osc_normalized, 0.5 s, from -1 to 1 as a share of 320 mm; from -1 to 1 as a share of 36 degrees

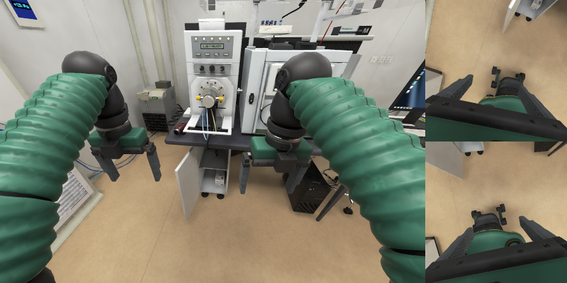R 355 -138 591, 0 0 -100, 0 -100 0, 110. L 395 215 591, 0 0 -100, 0 -100 0, 110. Base. Head 0 34. Camera 120 0 896, 82 0 -57, 0 -100 0

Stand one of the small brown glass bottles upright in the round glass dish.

[0.081, 0.003, -0.068, -0.001, -0.121, -0.007, -1.00, 0.000, 0.000, 0.000, 0.000, 0.000, 0.000, -1.00, 0.000, 0.001, 0.000, 0.000, 0.000]
